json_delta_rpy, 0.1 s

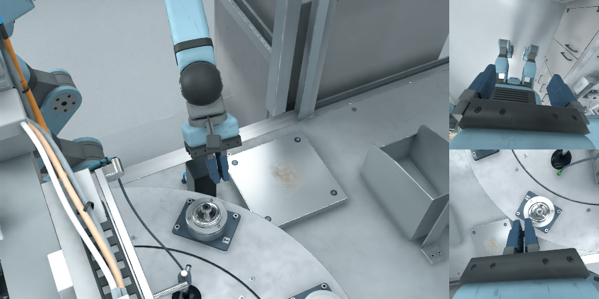R 381 -765 1063, -5 -55 -83, -100 10 0, 7. L 432 -18 1259, 0 0 -100, 0 -100 0, 94. Camera 125 -1321 1928, 27 55 -79, 91 -42 1

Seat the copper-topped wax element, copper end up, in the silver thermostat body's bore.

{"right": {"position": {"x": -1.7, "y": 0.0, "z": -0.4}, "grip": 0.00}}
